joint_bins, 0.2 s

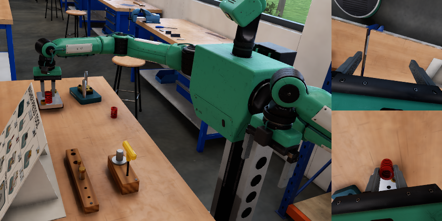R joints 83 64 -81 77 -94 92 -70, 631 -539 997, 1 0 -100, 99 -13 1, 30. L joints 122 90 -89 132 -67 114 -133, 332 417 1172, 0 0 -100, 0 100 0, 110. Torso joints 653. Base. Camera 892 802 1592, -50 -75 -43, -85 51 11

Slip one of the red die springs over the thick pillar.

130 149 132 148 131 134 126 1 128 128 128 128 128 128 128 255 128 128 128 128
